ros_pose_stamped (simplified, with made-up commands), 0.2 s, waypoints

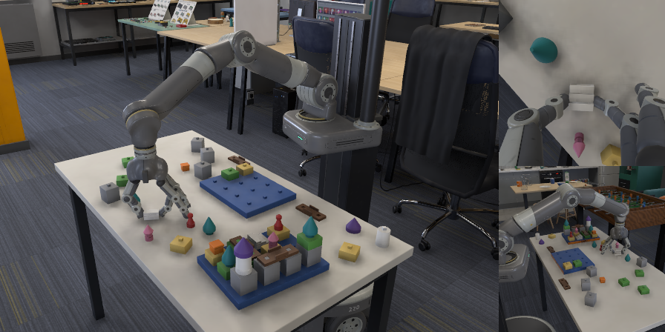R 726 254 28, 0 0 -100, -97 24 0, 38, tips 0 -33 175, 30 101 174, 0 29 178, -30 101 173. Base. Camera 854 1399 684, -32 -85 -42, -94 35 0
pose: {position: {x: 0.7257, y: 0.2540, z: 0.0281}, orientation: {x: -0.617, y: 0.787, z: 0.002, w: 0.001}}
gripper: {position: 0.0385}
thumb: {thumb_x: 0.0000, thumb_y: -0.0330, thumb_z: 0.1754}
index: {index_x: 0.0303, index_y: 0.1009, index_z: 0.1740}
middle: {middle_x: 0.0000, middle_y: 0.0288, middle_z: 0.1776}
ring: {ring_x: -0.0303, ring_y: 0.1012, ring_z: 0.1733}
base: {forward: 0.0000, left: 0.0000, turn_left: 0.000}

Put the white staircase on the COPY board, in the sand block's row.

pose: {position: {x: 0.7258, y: 0.2540, z: 0.0438}, orientation: {x: -0.617, y: 0.787, z: -0.004, w: -0.001}}
gripper: {position: 0.0240}
thumb: {thumb_x: 0.0000, thumb_y: -0.0213, thumb_z: 0.1724}
index: {index_x: 0.0303, index_y: 0.0992, index_z: 0.1743}
middle: {middle_x: 0.0000, middle_y: 0.0122, middle_z: 0.1724}
ring: {ring_x: -0.0303, ring_y: 0.0955, ring_z: 0.1762}
base: {forward: 0.0002, left: 0.0000, turn_left: 0.000}
